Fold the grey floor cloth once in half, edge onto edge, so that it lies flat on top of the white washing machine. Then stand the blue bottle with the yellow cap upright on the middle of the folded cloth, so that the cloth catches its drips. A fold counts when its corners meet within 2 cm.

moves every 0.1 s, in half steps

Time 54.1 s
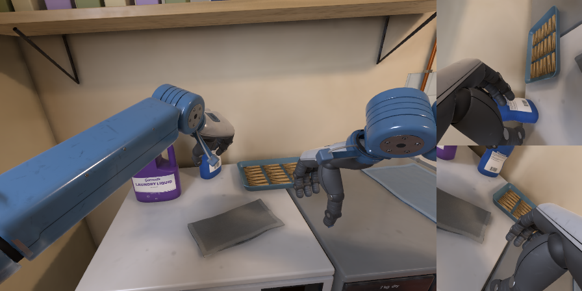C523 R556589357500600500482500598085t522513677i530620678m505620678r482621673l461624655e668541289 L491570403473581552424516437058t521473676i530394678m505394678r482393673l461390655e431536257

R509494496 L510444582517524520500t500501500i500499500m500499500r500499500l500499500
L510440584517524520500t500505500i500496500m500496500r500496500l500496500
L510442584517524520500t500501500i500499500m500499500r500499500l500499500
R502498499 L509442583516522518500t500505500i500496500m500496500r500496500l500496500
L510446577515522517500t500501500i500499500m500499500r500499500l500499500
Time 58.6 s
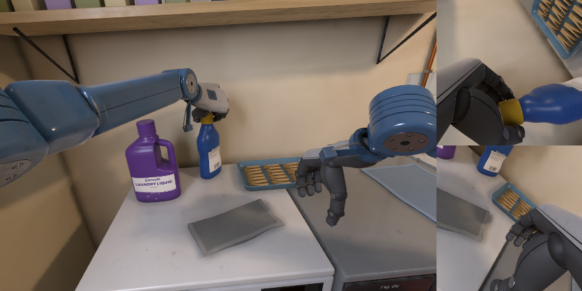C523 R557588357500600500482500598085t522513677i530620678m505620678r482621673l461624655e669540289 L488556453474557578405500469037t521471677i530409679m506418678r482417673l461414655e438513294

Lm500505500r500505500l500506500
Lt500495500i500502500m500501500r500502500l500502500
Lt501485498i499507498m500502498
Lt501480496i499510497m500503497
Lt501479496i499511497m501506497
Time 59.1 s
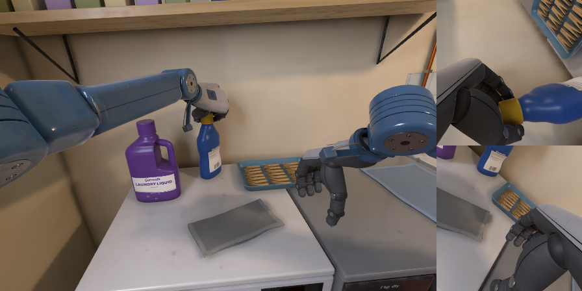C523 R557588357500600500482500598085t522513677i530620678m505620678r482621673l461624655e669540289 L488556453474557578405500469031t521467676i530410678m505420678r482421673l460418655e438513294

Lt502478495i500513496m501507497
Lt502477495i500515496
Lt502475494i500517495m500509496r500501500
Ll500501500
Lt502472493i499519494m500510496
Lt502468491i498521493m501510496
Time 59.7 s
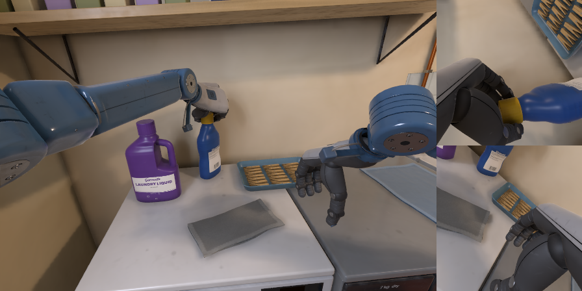C523 R557588357500600500482500598085t522513677i530620678m505620678r482621673l461624655e669540289 L488556453475557578405500469029t521465676i530410678m505421678r482422673l460419655e438513294

Lt503467491i498522493m501511496
hold
L503496498
L503492498
L504486495
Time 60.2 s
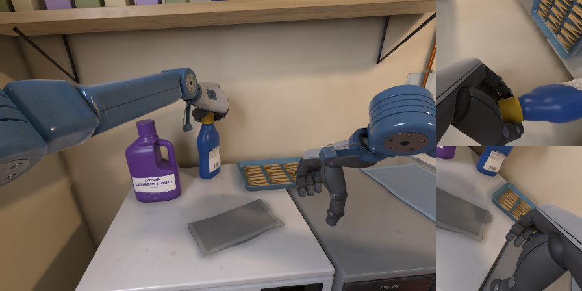C523 R557588357500600500482500598085t522513677i530620678m505620678r482621673l461624655e669540289 L488556453475557578405500469028t521465676i530410679m506421678r482422673l460419655e438513294

L506476491
L507464485
L510454470
L514454452t499469491i499524492m501508496
L519460431
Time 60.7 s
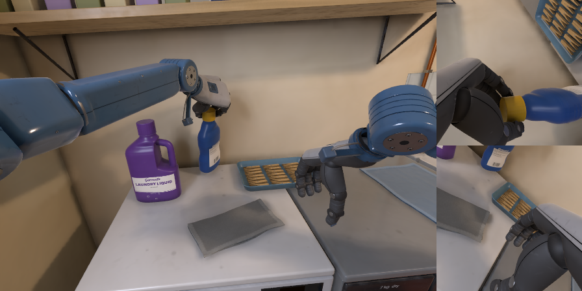C523 R557588357500600500482500598085t522513677i530620678m505620678r482621673l461624655e669540289 L490549446475557578405500469025t524463676i530408679m506425677r482422673l460419655e434513290

L524466421
L526478411
L527488405
L528492403e483532446
L529492401i498525491e485530446
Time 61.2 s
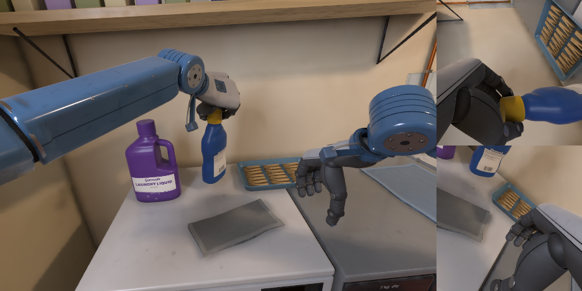C523 R557588357500600500482500598085t522513677i530620678m505620678r482621673l461624655e669541289 L497546421475558578405501469025t523463676i531409679m506424677r482422673l460419655e425519275

L531494400
L528492400
L530494399
L528494400
L529496404
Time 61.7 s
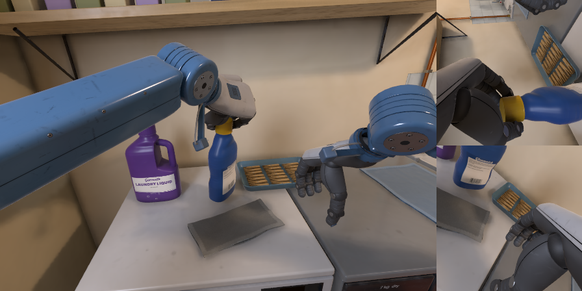C523 R557588357500600500482500598085t522513677i530620678m505620678r482621673l461624655e669540289 L503546395475558578405501469025t523463676i531409679m506424677r482422673l460419655e420524259

L527498408
L526502417500498503500
L524504428m500505497
L520506443
L514508458
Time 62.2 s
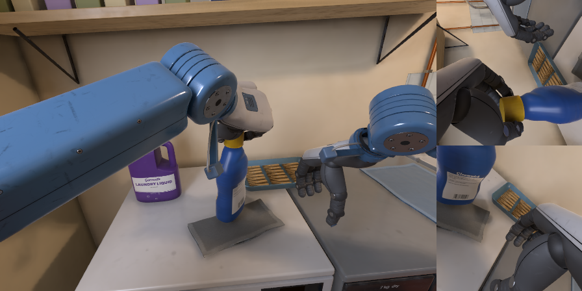C523 R557588357500600500482500598085t522513677i530620678m505620678r482621673l461624655e669540289 L509548376475557578405500469025t523462676i531408679m506424678r482422673l460419655e418528246

L510506473
L507502482
L506498491
hold
hold
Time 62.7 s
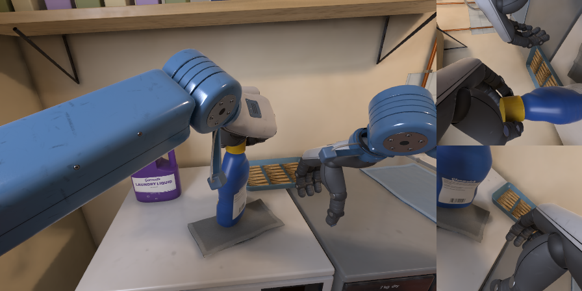C523 R557588357500600500482500598085t522513677i530620678m505620678r482621673l461624655e669540289 L509550374474557578405500469025t523462676i531408679m506424677r482422673l460419655e418529244

L504492495
hold
hold
L502492496500500500500
L500492497500500497500
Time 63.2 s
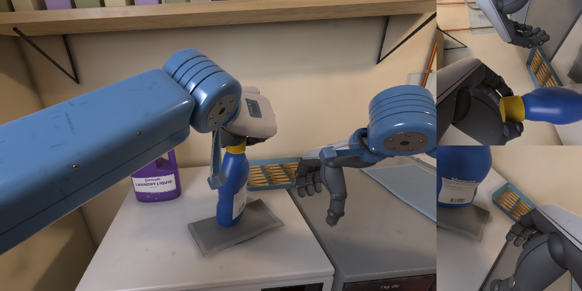C523 R557588357500600500482500598085t522513677i530620678m505620678r482621673l461624655e669540289 L509550374474558578405500469025t523462676i531408679m506424677r482422673l460419655e418529244

L499490498499500496500t499471492i498526491m500505498
L499490498500500493500
L499490498498500491500
L499492498497500490500
L500490500497500490500
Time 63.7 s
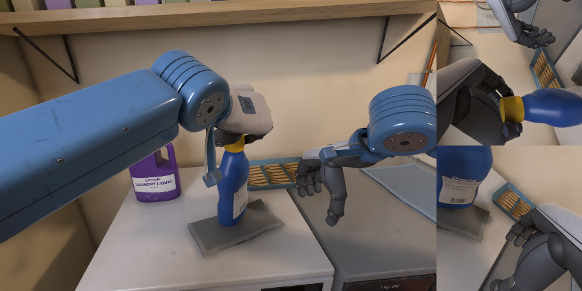C523 R557588357500600500482500598085t522513677i530620678m505620678r482621673l461624655e669540289 L508550375479561577405508468025t521462676i531409679m505423678r482422673l460419655e416528243

L499492498498500491500
L500492497500500493500
L500492497
hold
Lt503471491i498526490
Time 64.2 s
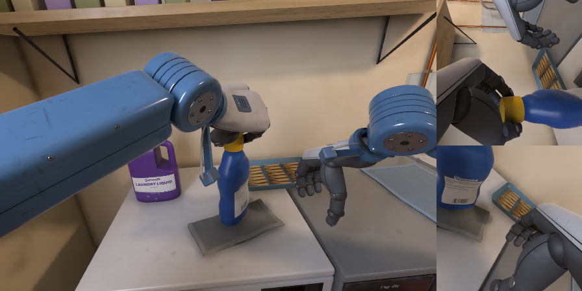C523 R557588357500600500482500598085t522513677i530620678m505620678r482621673l461624655e669540289 L508550375482562576406511468025t520462676i531409679m505424678r482422673l460419655e415527242

hold
hold
hold
hold
L504492495499500498500
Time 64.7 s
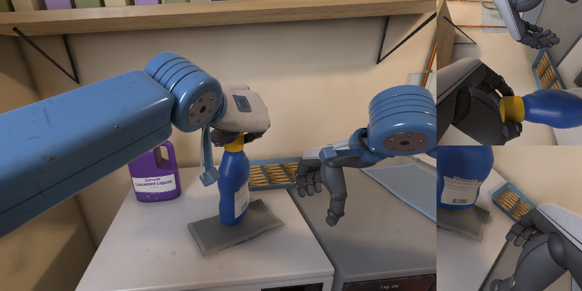C523 R557588357500600500482500598085t522513677i530620678m505620678r482621673l461624655e669540289 L508550375482562576406511468024t520462676i532409679m505424678r482422673l460419655e415527242

hold
L504492495
hold
Lt504472492i497527490m501504498
hold
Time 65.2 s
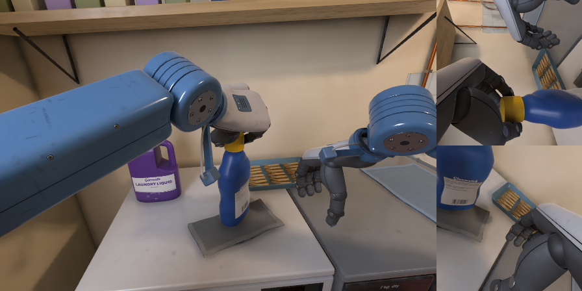C523 R557588357500600500482500598085t522513677i530620678m505620678r482621673l461624655e669540289 L508550375482563576406512468024t521462676i532409679m506424678r482422673l460419655e415527242

L505494494
L508494491
L509496488
L511494487
L511496487
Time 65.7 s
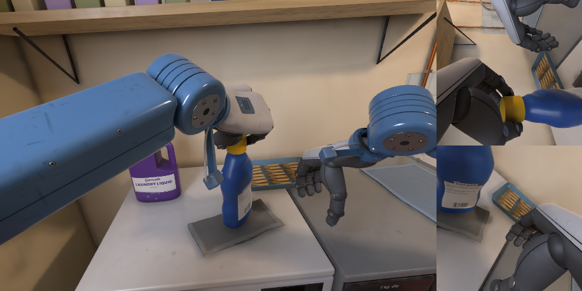C523 R557588357500600500482500598085t522513677i530620678m505620678r482621673l461624655e669540289 L509550373482563576406512468024t522462676i532409679m506424677r482422673l460419655e416528241

L509496488
L507498490
L505500494
L504504495i497528490m500503499
L504504495
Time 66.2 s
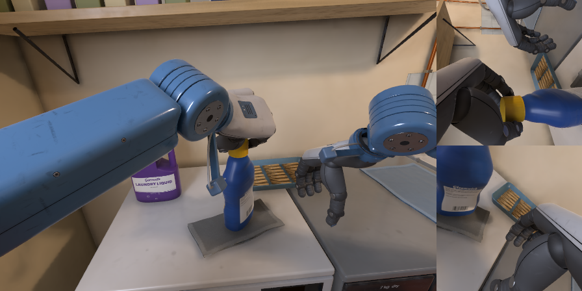C523 R557588357500600500482500598085t522513677i530620678m505620678r482621673l461624655e669540289 L510552372482563576406512468024t522462676i532409679m506424677r482422673l460419655e417529240

L504504495
L504504495
L502504496
L502504496t504471491
L502508496
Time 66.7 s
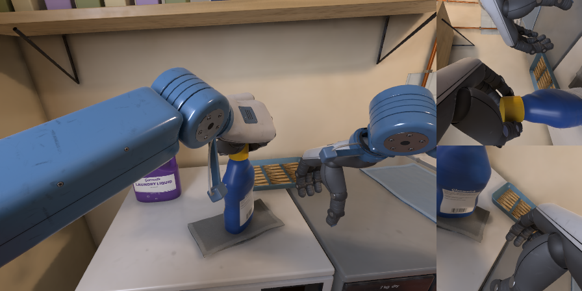C523 R557588357500600500482500598085t522513677i530620678m505620678r482621673l461624655e669540289 L511554372483563576406512468024t521462676i532409679m506424678r482422673l460419655e417530239

L502494496
hold
Lt506472491i497529489
hold
hold
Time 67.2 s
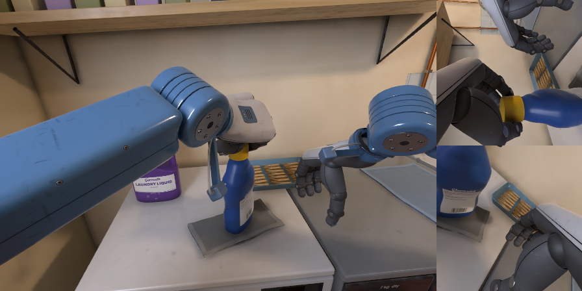C523 R557589357500600500482500598085t522513677i530620678m505620678r482621673l461624655e669541289 L510554372482563576406512468024t521462676i531409679m506424678r482422673l460419655e417529239

hold
hold
L499496498
L494496502
L491498504
L494502505t504479495i498522493m500502499
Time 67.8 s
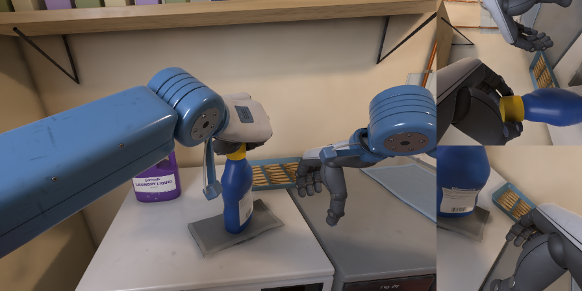C523 R557588357500600500482500598085t522513677i530620678m505620678r482621673l461624655e669540289 L509554373482563576406512468024t522462676i531408679m506424678r482422673l460419655e416528240

L498502501t501493499i499508498m500501500
Lt500501500i500499500m500499500
Lr500499500l500499500
L500500497m500499500r500498500l500498500
L500500497t500501500i500500499m500499500
Lt500503500i500498500m500497500r500496500l500496500
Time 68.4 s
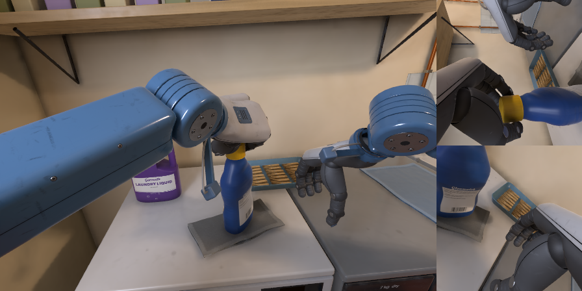C523 R557588357500600500482500598085t522513677i530620678m505620678r482621673l461624655e669540289 L508555374483563576406512468029t521464676i531405679m506422678r482420673l460417655e416528240

Lt500506500i500495499m500490500r500492500l500492500
Lt500508500i499493499m500484499r500489499l500490500
Lt500508501i499491499m500480499r500482500l499483500
Lt500509501i499491500m500481500r501488500l501482500
Lt500508501m500486501r500486500l501485500
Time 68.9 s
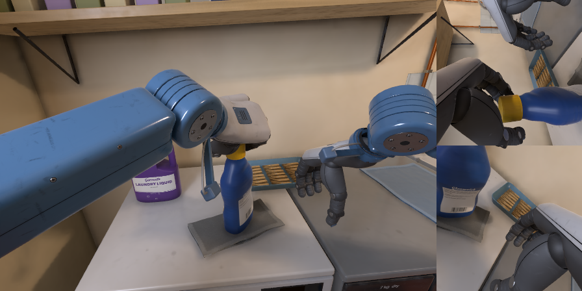C523 R557588357500600500482500598085t522513677i530620678m505620678r482621673l461624655e669540289 L508555374482563576406512468055t521474676i530395678m506400677r482402673l460399656e416528239

Lt500504500i500498500r500490500l501490500
Lt500501500
Lt500499500
Lt500502500i500496500m500496500r500495500l500496500
hold
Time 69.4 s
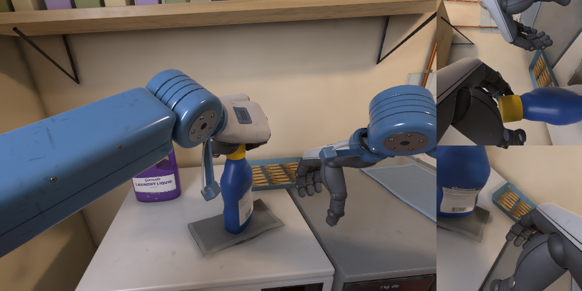C523 R557588357500600500482500598085t522513677i530620678m505620678r482621673l461624655e669540289 L508555374482563576406512468066t521478677i530391678m506391678r482390673l461387656e416528239

Lt500501500
hold
L504494495t500501500i500498500m500498500r500498500l500498499
L504488489m500499500
L506480481i500498500m500498500r500498500l500498500
L508474474
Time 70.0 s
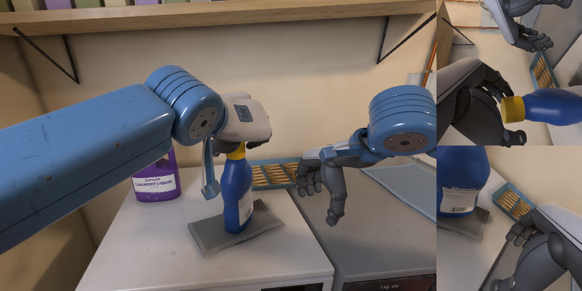C523 R557588357500600500482500598085t522513677i530620678m505620678r482621673l461624655e669540289 L509553372483563576406512468071t521480677i530388678m506388678r482387672l461384655e415528239

L509468471t500502500i500498500m500498500r500498500l500498500
L508464467t500501500r500499500l500499500
L505462466t500503500i500498500m500498500r500498500l500498500
L499462468t500501500
L484460475t500502500i500498500m500498500r500498500l500498500
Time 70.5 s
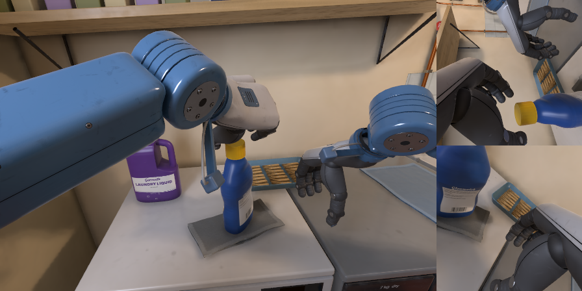C523 R557588357500600500482500598085t522513677i530620678m505620678r482621673l461624655e669540289 L509544364483563576406512468076t521482677i530385678m506385678r482385672l460381655e412524236

L467458479501500502500
L449458485
L437456489
L430456492
L428458493
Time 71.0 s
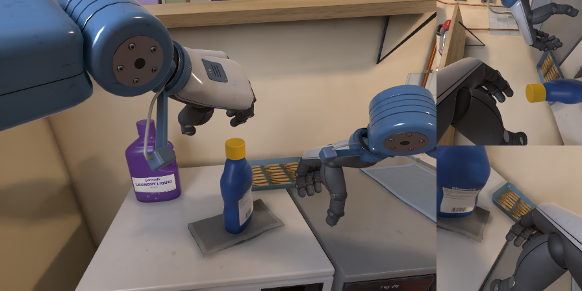C523 R557588357500600500482500598085t522513677i530620678m505620678r482621673l461624655e669540289 L495533360482562576406512469078t521483677i530384678m506384678r482383672l460380655e399506230

L429458495500500500500
L431458494
L438464493
L449470495
L463478497501500502500
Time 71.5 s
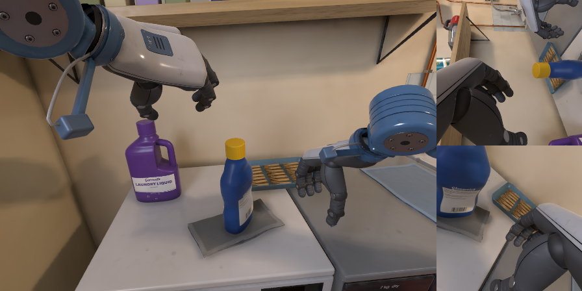C523 R557588357500600500482500598085t522513677i530620678m505620678r482621673l461624655e669540289 L477524359483563576406512469078t521483677i530384678m506384678r482383672l460380655e388478222

L478484497
L492490496
hold
hold
hold
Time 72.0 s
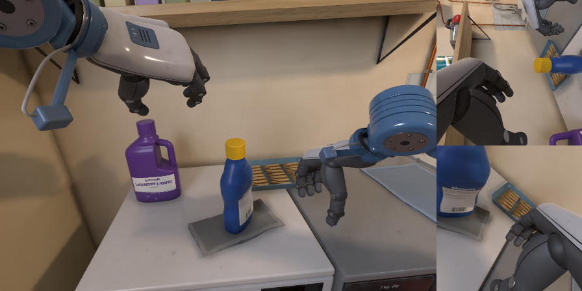C523 R557588357500600500482500598085t522513677i530620678m505620678r482621673l461624655e669540289 L474522359483562576406512469078t521483677i530384678m506384678r482383672l460380655e386472221

L502498496
hold
L499500496
hold
hold
hold
